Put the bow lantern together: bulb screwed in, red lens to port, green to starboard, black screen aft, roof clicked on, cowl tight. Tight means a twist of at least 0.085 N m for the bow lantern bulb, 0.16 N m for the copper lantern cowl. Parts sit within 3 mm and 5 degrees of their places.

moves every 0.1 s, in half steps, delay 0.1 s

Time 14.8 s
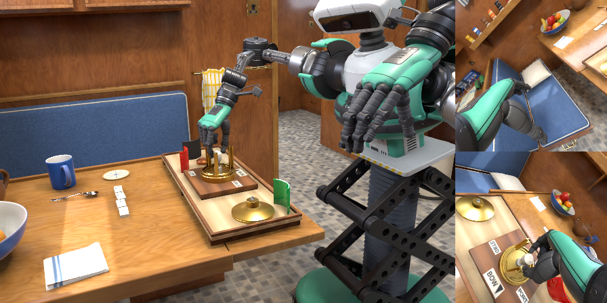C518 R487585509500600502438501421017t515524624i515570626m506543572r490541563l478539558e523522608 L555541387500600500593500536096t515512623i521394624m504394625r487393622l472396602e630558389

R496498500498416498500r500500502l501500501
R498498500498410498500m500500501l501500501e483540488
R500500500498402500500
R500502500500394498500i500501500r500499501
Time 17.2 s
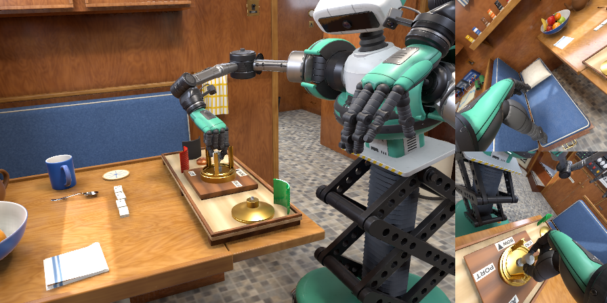C518 R486587509499600501569501428010t514529624i515564626m507543566r490540559l479540554e510531590 L555541387500600500593500536096t515512623i521394624m504394625r487393622l472396602e630558389

R498500502498618500500e551490579
R500500500498606500500
R500500500498598500500m500501499r499501499l500501499
R500500500498592502500
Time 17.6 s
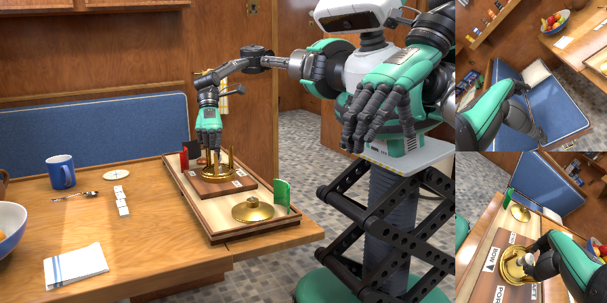C518 R487587509500600501488501401010t514529624i515564626m507544564r490541557l479541552e522529608 L555541387500600500593500536096t515512623i521394624m504394625r487393622l472396602e630558389

R500500500500588502500e513484513
R502500500500588500500i502488496m500501499r500502499
R500500500500592500500
R500500500500594500500
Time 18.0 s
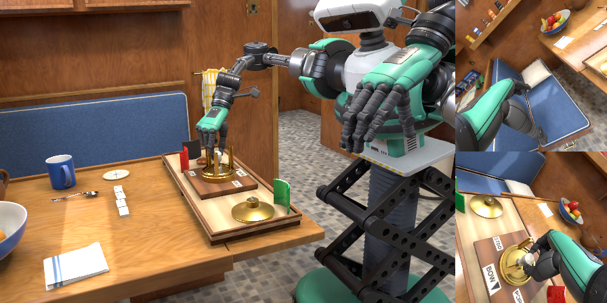C518 R487587509500600501439501421011t514529624i515564625m507545563r490542556l478541551e523527609 L555541387500600500593500536096t515512623i521394624m504394625r487393622l472396602e630558389

R500500500500602500500
R500502500500612500500
R500502500502620500500e443480401
R502502498502622500500
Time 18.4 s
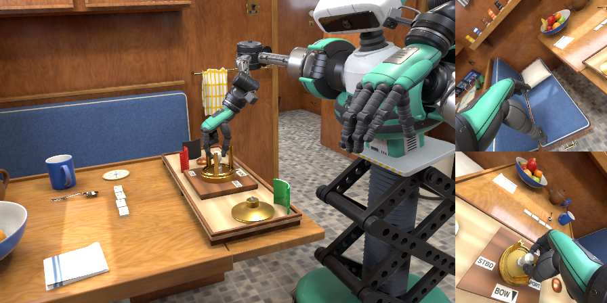C518 R487587509501600499400501494011t514528624i515564625m507545562r490543556l478541551e514524596 L555541387500600500593500536096t515512623i521394624m504394625r487393622l472396602e630558389

R502500498504622500500e453490382
R502502498504622500500t504512497e467480381
R502502498504616500500e484454389
R502500498504604500500e498444402
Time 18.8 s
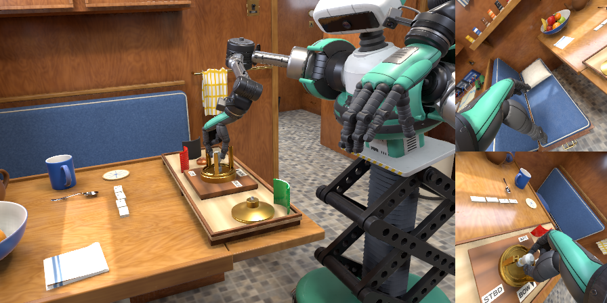C518 R487587508500600499429501570011t514528624i515564625m507545562r490543556l478541551e507519573 L555541387500600500593500536096t515512623i521394624m504394625r487393622l472396602e630558389

R502500498502586498500t502506499i501494499e506448423
R500500498500564498500t499500500i500499500e508462447 Le500500500
R500500498500538498500t499499500i500501500
Rt500498500
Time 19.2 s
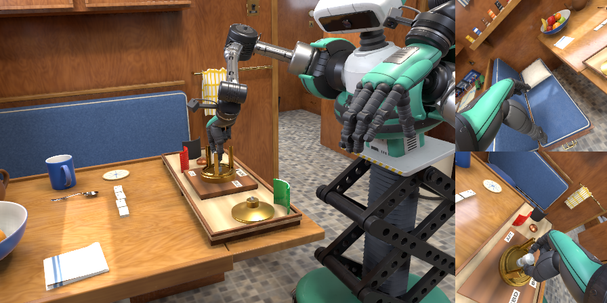C518 R486587508499600500466500594013t513528624i515565626m507545562r490543556l478541551e509511563 L555541387500600500593500536096t515512623i521394624m504394625r487393622l472396602e630558389

R502498500500490498500t501497500i500501500e504490500
R502494500500460498500i500502500
R502490500500430500500
R500488500500406500500i500502499
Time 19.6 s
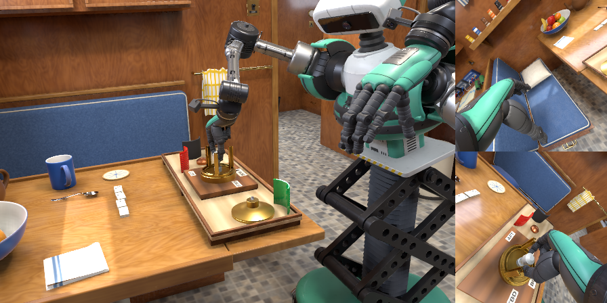C518 R487586508500600500446500584017t513525624i515567626m507545562r490543556l478541551e510509565 L555541387500600500593500536096t515512623i521394624m504394625r487393622l472396602e630558389

R500492502500390500500
R500496502500386500500
R500498500500384500500m500499502r500499501l500499501e526512608
R500498500500384500500t501500500i500501501m500499506r500499502l501498503
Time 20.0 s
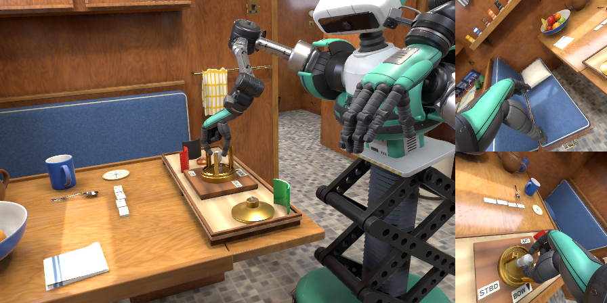C518 R487586508500600501405500531017t513524624i515568625m507545562r490543556l478541551e512508578 L555541387500600500593500536096t515512623i521394624m504394625r487393622l472396602e630558389

R502500500498384500500r500498506l500498505
R502500502498386500500m499500506r500499504
R500500502498392500500m499500506r500497504l500500502
R500500504498402498500r500498503l501500502e534528557
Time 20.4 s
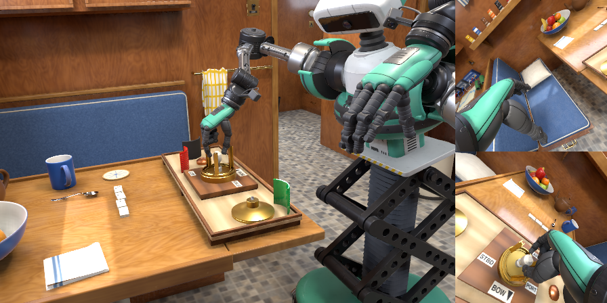C518 R487585508500600501412501452016t515525624i515570626m506544569r490541561l478539556e519514600 L555541387500600500593500536096t515512623i521394624m504394625r487393622l472396602e630558389

R500500502498412498500m500500502r500499503
R498498500498416498500t500499500m500500502
R498498500498418500500r500500502l500500502e497538510
R496498500498418498500r500500502e488552499 Le498500500
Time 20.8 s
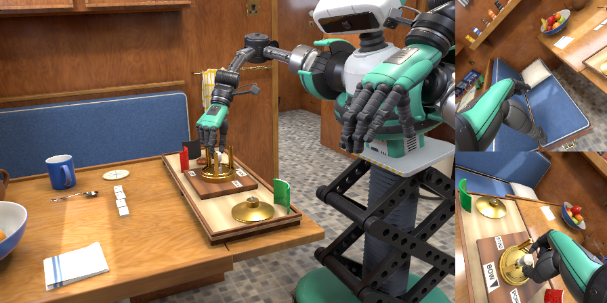C518 R487585509499600502458501409017t515524624i515570626m506543573r490539564l479539558e524519608 L555541387500600500593500536096t515512623i521394624m504394625r487393622l472396602e630558389

R500502500500412498500l500500502e476558484
R500500500500404498500r500501501
R502500498500394498500
R500498498498388498500i500501500
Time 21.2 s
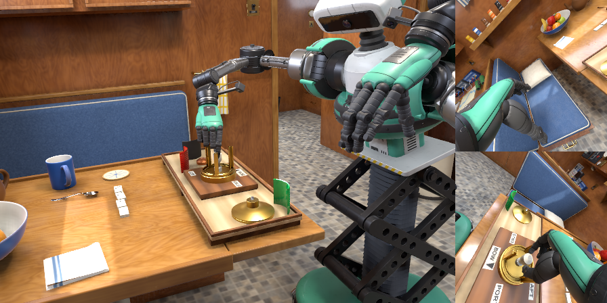C518 R486585509499600501520501402017t514524624i515569626m506543574r490540566l478539560e520529606 L555541387500600500593500536096t515512623i521394624m504394625r487393622l472396602e630558389

R500500498500384498500
R498500500500384500500e454506406
R500504500502384500500
R500506500502384500500t500500501i500499500e467490397
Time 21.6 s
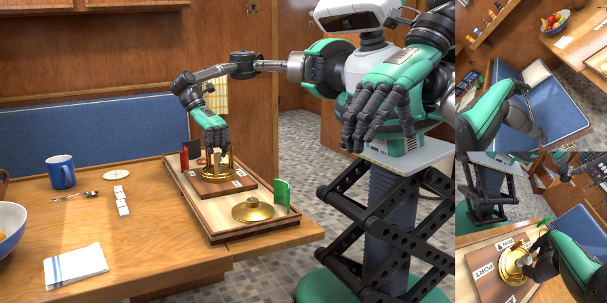C518 R486585509499600499584500447017t515525624i515570626m506544574r490540566l479539560e510532590 L555541387500600500593500536096t515512623i521394624m504394625r487393622l472396602e630558389

R500508498502396500500t500504500i500495500
R498508500502416500500t500505500e486490427
R498506500502446502500t500506500i500494500
R498502502502476502500
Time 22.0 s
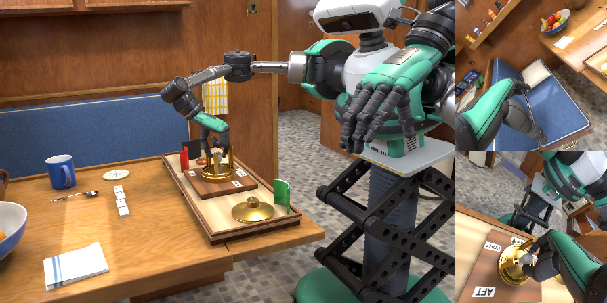C518 R486587508500600498599500514012t515528624i515566626m506544574r490540566l479539560e505531571 L555541387500600500593500536096t515512623i521394624m504394625r487393622l472396602e630558389

Rt500502499i500495498
Rt500506498i501491497m500500498r500500498l500500498
Rt501511497i502487496m500500497r500500497l501500497
R500500500502520502500t502517495i503481494m500500497
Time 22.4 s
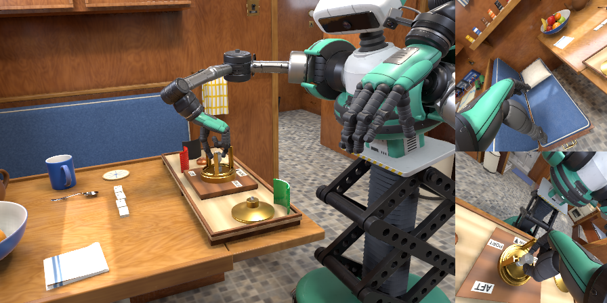C518 R486587508500600499599500516011t515529624i515565625m506544572r490540564l479539558e505531570 L555541387500600500593500536096t515512623i521394624m504394625r487393622l472396602e630558389

R500500500502548502500t502519494i504479493m500500497r500500497l501501497
R500500500500580500500t502520493i503479492m500500497r500500497e513502563
R498500502498604500500m500500497l500500498
R498500502498618500500i503479493m500500497r500500497l500500498e531496601
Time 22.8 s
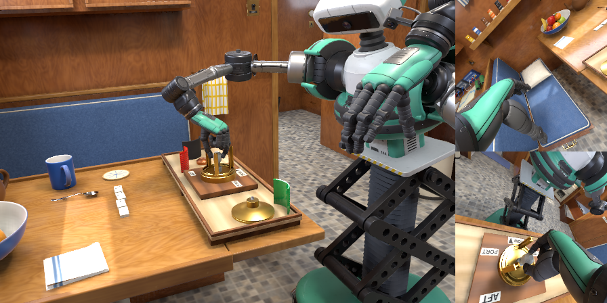C518 R486587508499600500597501477010t515529624i515564625m506544569r490540561l479540555e506531576 L555541387500600500593500536096t515512623i521394624m504394625r487393622l472396602e630558389

R498500502498622500500m500500497l500500498
R500500502498622500500
R500500502498622500500m500500497r500501498l500501498e552492591
R500500502498616500500
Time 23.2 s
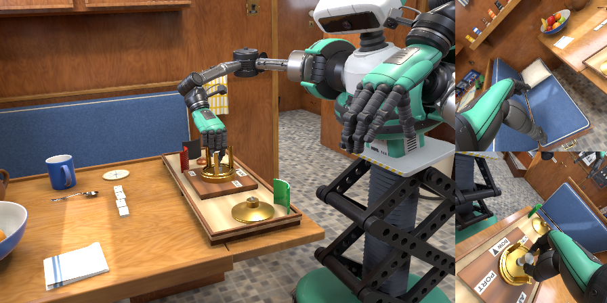C518 R486587509499600501547501412010t514530624i516564625m506544566r490540559l479540553e513531596 L555541387500600500593500536096t515512623i521394624m504394625r487393622l472396602e630558389

R500498502498604500500
R502500500498596500500m500501498r499501499l500501499e532480537
R502500500498590500500
R502500500498588500500
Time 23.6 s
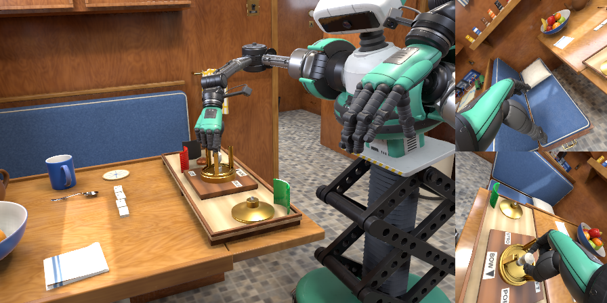C518 R486587509500600501477501403010t514529624i516564625m506545563r490541557l478541552e522528608 L555541387500600500593500536096t515512623i521394624m504394625r487393622l472396602e630558389

R502500500500588500500t504520493r500501499
R502500500500592500500
R502500500500596502500
R502500500502604500500
